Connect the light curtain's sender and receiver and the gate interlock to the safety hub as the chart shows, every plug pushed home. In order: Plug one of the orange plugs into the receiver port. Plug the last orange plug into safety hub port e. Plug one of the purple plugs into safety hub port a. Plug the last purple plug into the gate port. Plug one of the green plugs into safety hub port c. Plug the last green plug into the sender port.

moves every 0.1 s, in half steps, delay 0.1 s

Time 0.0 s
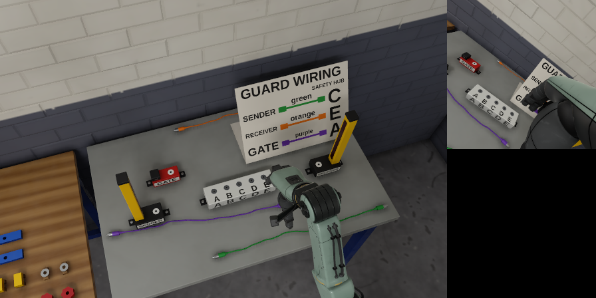C558 R538765377500600500471500596115t519487648i527625649m505626650r484626645e575778306

hold
Rm500498500
Ri497500500m500477498r500488501
Ri495500500m501448482r500451492
Ri493500499m502437455r502430465
Rm502455450r503442438
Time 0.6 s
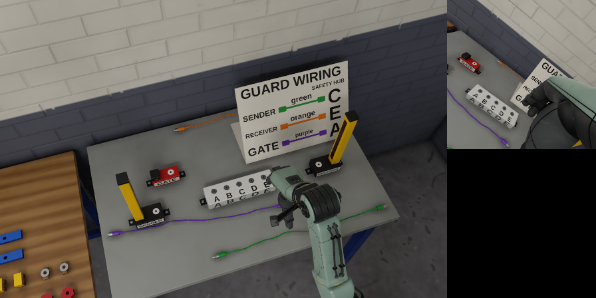C558 R538765377500600500471500596105t519487648i524625649m505597645r484605646e575778306

Rm502481466r503474446
Rm501496487
Rm500499493r500500492
Rm500500494
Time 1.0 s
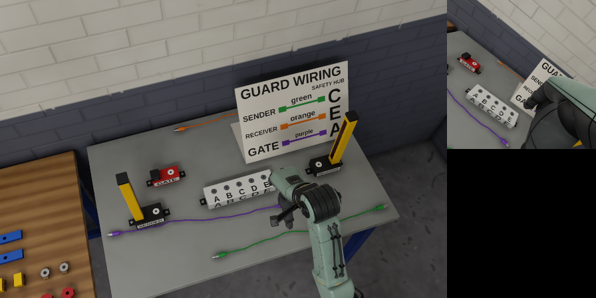C558 R538765377500600500471500596081t520487647i520621650m508553595r486548582e575778306

B500500504
B500500515
B500500530
R496500498 B500500542
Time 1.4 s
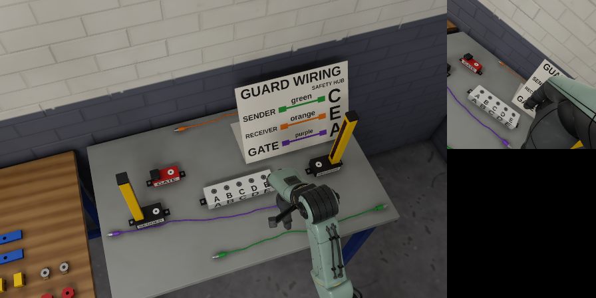C558 R536765376500600500469500595081t520487647i520621650m508553590r486548580e573778305

B500500549
R496500498 B500500552
B500500550
B500500543
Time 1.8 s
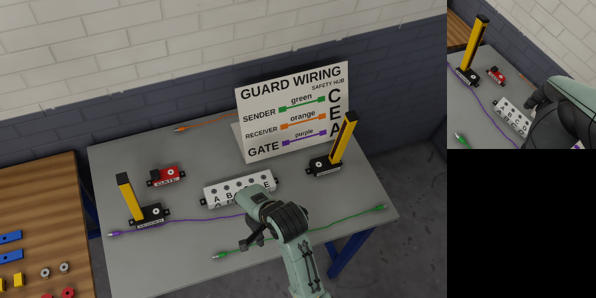C558 R513765362500600500456500590081t520487647i520621650m508553589r486548580e560778298

B500500532
R503500501 B500500519
R504500502 B502500507
R505500504 B507500505
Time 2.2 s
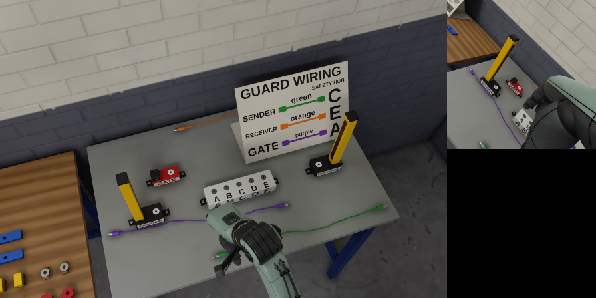C558 R498765351500600500447500585081t520487647i520621650m508553589r486548580e552778292

B514500510
B522500517
B531501523
R494502502 B538501529
